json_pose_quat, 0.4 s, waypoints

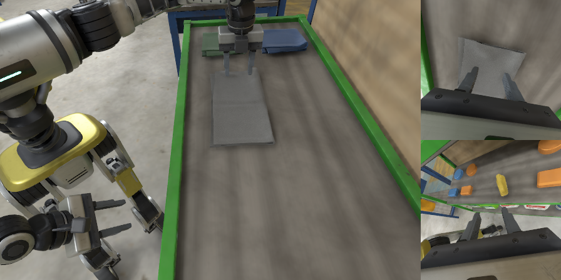R 303 20 914, 8 74 -66, 85 -40 -34, 46. L 259 494 1049, 1 0 -100, 71 70 0, 55. Camera 637 2 1449, -48 46 -75, 72 69 -4
{"right": {"position": [0.303, 0.020, 0.914], "rotation": [0.338, -0.803, -0.432, -0.233], "gripper": 0.046}, "left": {"position": [0.259, 0.494, 1.049], "rotation": [0.005, 0.387, 0.922, 0.000], "gripper": 0.055}}

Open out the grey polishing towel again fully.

{"left": {"position": [0.331, 0.370, 1.090], "rotation": [0.004, 0.387, 0.922, 0.000]}}
